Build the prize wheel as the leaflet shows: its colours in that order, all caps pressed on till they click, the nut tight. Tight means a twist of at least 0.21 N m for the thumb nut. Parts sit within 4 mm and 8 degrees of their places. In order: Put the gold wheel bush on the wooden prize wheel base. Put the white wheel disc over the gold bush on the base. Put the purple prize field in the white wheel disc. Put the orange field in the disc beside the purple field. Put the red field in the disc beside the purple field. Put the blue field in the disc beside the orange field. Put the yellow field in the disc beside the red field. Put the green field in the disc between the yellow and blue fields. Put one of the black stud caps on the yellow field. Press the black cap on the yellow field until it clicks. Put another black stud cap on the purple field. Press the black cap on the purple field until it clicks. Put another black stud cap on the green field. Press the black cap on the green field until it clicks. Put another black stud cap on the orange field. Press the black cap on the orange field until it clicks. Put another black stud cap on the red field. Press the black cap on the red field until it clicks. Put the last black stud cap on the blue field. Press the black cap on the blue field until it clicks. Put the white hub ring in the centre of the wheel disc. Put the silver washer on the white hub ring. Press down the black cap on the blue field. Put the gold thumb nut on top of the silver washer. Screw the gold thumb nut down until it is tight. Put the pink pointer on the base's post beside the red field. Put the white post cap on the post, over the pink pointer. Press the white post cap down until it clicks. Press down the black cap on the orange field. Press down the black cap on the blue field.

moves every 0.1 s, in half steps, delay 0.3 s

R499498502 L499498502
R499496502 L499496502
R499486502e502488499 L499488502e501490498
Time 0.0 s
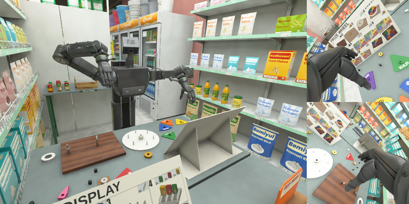C519 R442546453500600500553500415080t513490603i518589604m503589605r489590602l476588586e360513502 L556578494500600500447500585080t513510603i518411604m503410605r489410602l476412586e575546582

R499474504e502474499 L499474502e500476500
R499460504e501460498 L499460502e500460500
R499448504e502448499 L499448504e500450500
R499436502e504440501 L499436504e499444498
R499434502e504440501 L499434502e499442498
R499438502e504442501 L499438502e499444498
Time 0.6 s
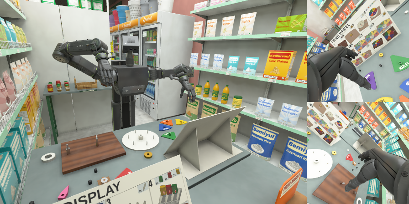C519 R442543453500600500553500415080t513490603i518589604m503589605r489590602l476588586e361510502 L556576493500600500447500585080t513510603i518411604m503410605r489410602l476412586e575543582

R499442502e502444499 L499442502e499446498
R499442502e502444499 L499442502e501446498
R499444504e501444498 L499446502e501446498
R499444504e501444498 L499444502e500444500
R499444504e501442498 L499444504e500444500
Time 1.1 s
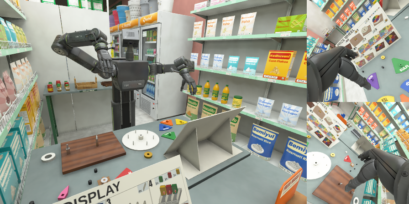C519 R442530453500600500553500415080t513490603i518589604m503589605r489590602l476588586e361498502 L556563494500600500447500585080t513510603i518411604m503410605r489410602l476412586e575532582

R499440502e502440499 L499438504e500442500
R499440502e502440499 L499440502e501442498
R499442502e502440499 L499442502e501442498
R499442504e502440499 L499442502e501442498
R499442504e502440499 L499442502e500442500
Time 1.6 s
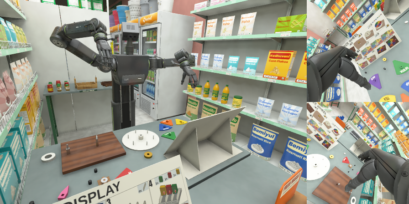C519 R442519453500600500553500415080t513490603i518589604m503589605r489590602l476588586e361487502 L556551494500600500447500585080t513510603i518411604m503410605r489410602l476412586e575520582

R499442504e502442499 L499442504e500444500
R499442502e502442499 L499442504e500444500
R499444502e502444499 L499446504e501446498
R499452502e501446498 L499452502e501448498
R499464504e499456498 L499464502e501458498
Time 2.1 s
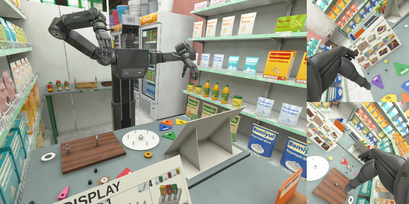C519 R442507453500600500553500415080t513490603i518589604m503589605r489590602l476588586e361475502 L556539494500600500447500585080t513510603i518411604m503410605r489410602l476412586e575508582

R499478504 L499478502
hold
hold
hold
hold
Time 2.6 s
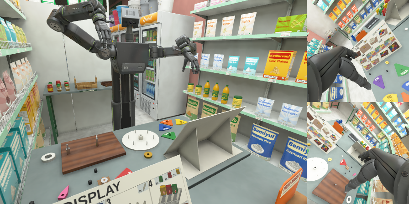C519 R442499453500600500553500415080t513490603i518589604m503589605r489590602l476588586e361465502 L556531494500600500447500585080t513510603i518411604m503410605r489410602l476412586e575499582

hold
Li501500500r500513501l500504502
Li502500500m501500500r500537494l502524506
Lm502500500r502553471l505549493
Lr502541456l506550469
Lr502520464l504529462
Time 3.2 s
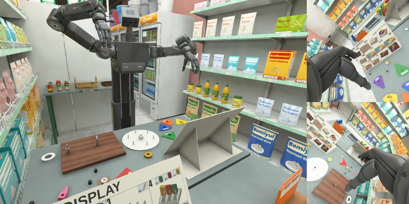C519 R442498453500600500553500415080t513490603i518589604m503589605r489590602l476588586e360465502 L556530494500600500447500585080t513510603i518411604m503410605r489417603l476415587e575498582

Ll501507471
hold
Lr500500496l501500496
L499500502500502500500r500499496l500500498
L498506499502508501500l500500499
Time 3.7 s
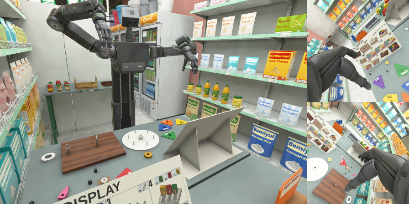C519 R442498453500600500553500415080t513490603i518589604m503589605r489590602l476588586e360465502 L556530494500600500447500585080t513511603i520411604m505410605r491467560l482467553e575498582

L495518495506518500500e501526490
L492530490510530501500e500546484
L491546487512542501500e501566482
L494562486512554503500e497584487
L499576487509562505500e492602485
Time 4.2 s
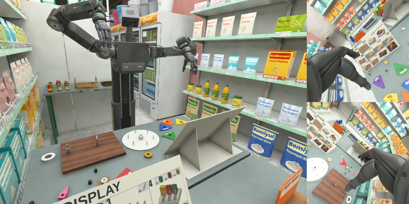C519 R442498453500600500553500415080t513490603i518589604m503589605r489590602l476588586e360465502 L555532493500600502452498588080t513511603i520411604m505410605r491466556l482467550e575499582

L507590491507566506500e487616494
L515606500504568507500e480628505
L525620509500566506500e472632517
L535632522494562507500e465634530
L544642537490556506500e457630542
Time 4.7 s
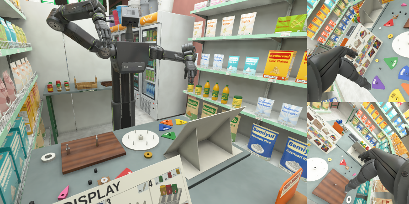C519 R442498453500600500553500415080t513490603i518589604m503589605r489590602l476588586e360465502 L555546490500599510490490599080t513511603i520411604m505410605r491466556l482467550e574516579

L548648551489550503500e453620551
L549646563489542501500e449606557
L547638571490534499500e451590557
L540622571490526499500e454572554
L532602565492520498500e462554548
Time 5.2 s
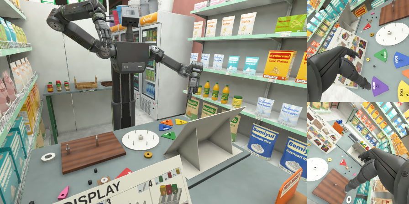C519 R442498453500600500553500415080t513490603i518589604m503589605r489590602l476588586e360465502 L562573495498600506531495595080t513511603i520411604m505410605r491466556l482467550e568543585

L523576552495512496500e471536536
L513546535e482522522
L505522518499504498500
hold
hold
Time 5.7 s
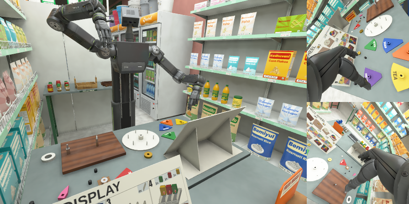C519 R442498453500600500553500415080t513490603i518589604m503589605r489590602l476588586e360465502 L570595507499600500546500589080t513511603i520411604m505410605r491466556l482467550e559557596

hold
hold
hold
hold
L499496504
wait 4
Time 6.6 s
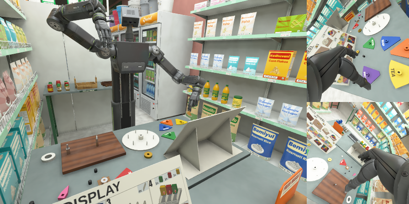C519 R442498453500600500553500415080t513490603i518589604m503589605r489590602l476588586e361465502 L570597509500600500547500588080t513511603i520411604m505410605r491466556l482467550e558558597

hold
Ri501500500r500487501l500496502
Ri502500500m501500500r500463494l502476506
Rm502500500r502447471l505451493
Rr502458456l506450469
Rr502482463l504471462
Rr501497482l501493471
Rl500500490
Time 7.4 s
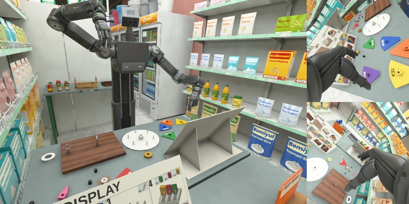C519 R442498453500600500553500415080t513490603i519589604m504589605r489553595l478562591e361465502 L570597509500600500547500588080t513511603i520411604m505410605r491466556l482467550e558558597

Rr500500496l501500496
R498502501l500500498
R493512496500496500500r500500498l500500498
R488530490502490501500r500500499l500500499e488534482
R480552484504484501500e479560471
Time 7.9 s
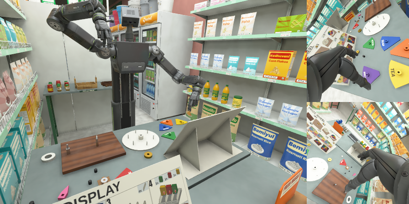C519 R442498453500600500553500415080t513489603i520589604m505589605r492534557l482532552e361465502 L570597509500600500547500588080t513511603i520411604m505410605r491466556l482467550e558558597

R471576477504478501500e472586465
R465600476504472501500e466610466
R461624477504468501500e463636469
R457646484504466501500e462660479
R455664492502464499500
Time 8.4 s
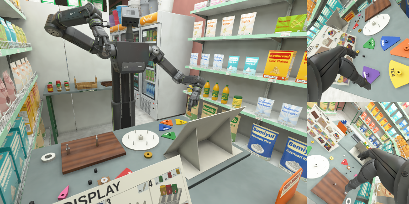C519 R439507450499600502561502421080t513489603i520589604m505589605r492534556l482533550e357473498 L570597509500600500547500588080t513511603i520411604m505410605r491466556l482467550e558558597

R455678506502464499500e470688517
R457688521501466498500e475694545
R460690539499468498500e487692569
R464688554497470497500e497684593
R469678568497474497500e508670612
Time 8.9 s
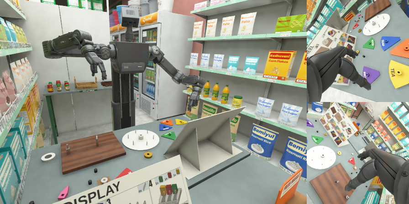C519 R430538447499600504578503438080t513489603i520589604m505589605r492534556l482533550e350506495 L570597509500600500547500588080t513511603i520411604m505410605r491466556l482467550e558559597

R474664578497478497500e518650623
R479648583496482499500e527628628
R483628583496486501500e532606625
R486606579498490501500e534582617
R489584570498492501500e534562601
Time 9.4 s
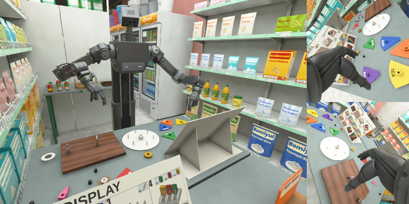C519 R424575458501600502589500454080t513489603i520589604m505589605r492534556l482533550e349543514 L570597509500600500547500588080t513511603i520411604m505410605r491466556l482467550e558558597

R492564558498494501500e530542581
R495544542e521528558
R497526526499498502500e514516533
hold
hold
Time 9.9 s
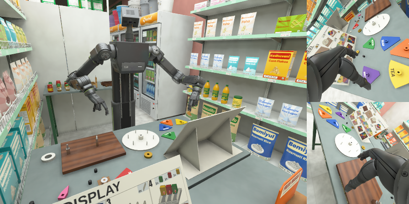C519 R421595472501600500592499461080t513489603i520589604m505589605r492534556l482533550e355560537 L570597509500600500547500588080t513511603i520411604m505410605r491466556l482467550e558558597

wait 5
R497496503
hold
hold
hold
R499500502
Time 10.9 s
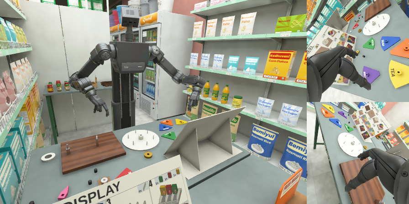C519 R421597474500600500592500461080t513489603i520589604m505589605r492534556l482533550e357562541 L570597509500600500547500588080t513511603i520411604m505410605r491466556l482467550e558558597

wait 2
B505495499
B514486499
B523476498
B530468497
B536462496
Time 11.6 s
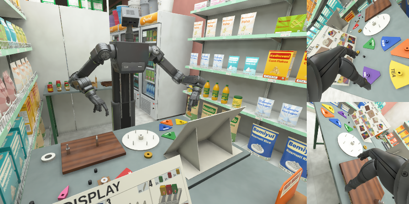C519 R421596473500600500592500461080t513489603i520589604m505589605r492534556l482533550e357562541 L570597508500600499547501588080t513511603i520411604m505410605r491466556l482467550e558558596

B541457495
B542455495
B541457495
B539460496
B534465496
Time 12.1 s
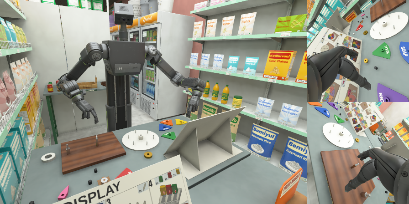C519 R412597446500600500591500460080t513489603i520589604m505589605r492534556l482533550e350562517 L562597478500600500548500587080t513511603i520411604m505410605r491466556l482467550e551558570

B527472497
B518481498
B509491499
hold
hold
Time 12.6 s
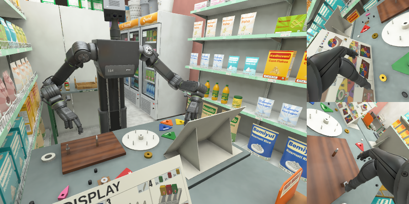C519 R403597420500600500591500458080t513489603i520589604m505589605r492534556l482533550e342562492 L553597450500600500550500587080t513511603i520411604m505410605r491466556l482467550e544558542

hold
hold
hold
hold
hold
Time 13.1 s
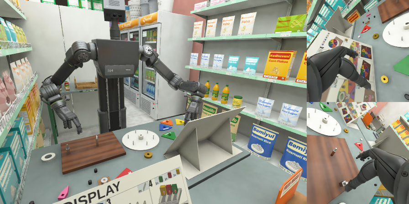C519 R403597420500600500591500458080t513489603i520589604m505589605r492534556l482533550e341562489 L553597450500600500550500587080t513511603i520411604m505410605r491466556l482467550e543558538

hold
E504502
E522508
E547517
E564523
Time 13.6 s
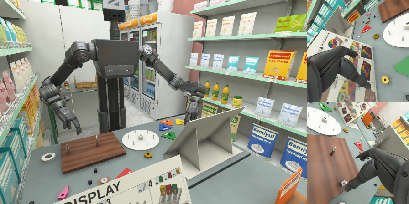C519 R403597420500600500591500458080t513489603i520589604m505589605r492534556l482533550e341562489 L553597450500600500550500587080t513511603i520411604m505410605r491466556l482467550e543558538

E560522
hold
hold
hold
hold
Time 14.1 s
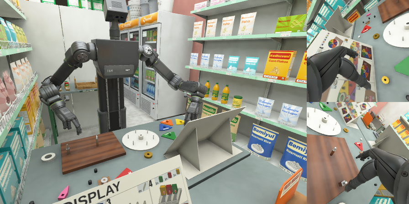C519 R403597419500600500591500458080t513489603i520589604m505589605r492534556l482533550e341562489 L553597449500600500550500587080t513511603i520411604m505410605r491466556l482467550e543558538

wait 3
L474508489500504500500t500496501i500507501m500504500e504496493
L449520477500510500500t500490501i500513501m500510500e500500484
L420532463500514500500t500489501i500513501m500512500
L400538453500518500500t500494500i500505500m500511500
L389542449500520500500t500495500i500503500m500505500
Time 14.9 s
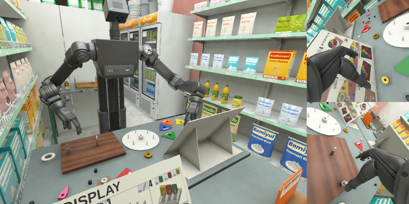C519 R403597419500600500591500458080t513489603i520589604m505589605r492534556l482533550e341562489 L553597449500600500550500587080t513511603i520411604m505411605r491466556l482467550e544558538

L385544447500520500500t500496500
L382544448500520500500t500481500i500509500m500507499r500500498l500500498
L382544448500520500500t500495500i500501500m500502500r500500499l501500500
L385544447497520501500t500502500i500498500m500499500r500500501
L385544447497520501500m500497501r500500501l500500501
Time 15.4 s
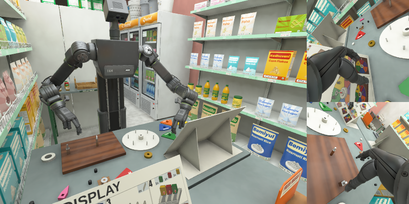C519 R403597419500600500591500458080t513489603i520589604m505589605r492534556l482533550e341562489 L534605440500600501560499580061t513498604i520425605m505424605r491466556l482467550e539562530

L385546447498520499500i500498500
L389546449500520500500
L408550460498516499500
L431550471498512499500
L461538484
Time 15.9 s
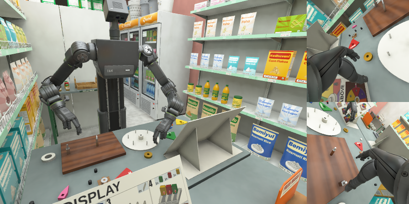C519 R403597419500600500591500458080t513489603i520589604m505589605r492534556l482533550e341562489 L510615429500600500571500571057t513495605i520425606m505425606r492466556l482467550e528567517

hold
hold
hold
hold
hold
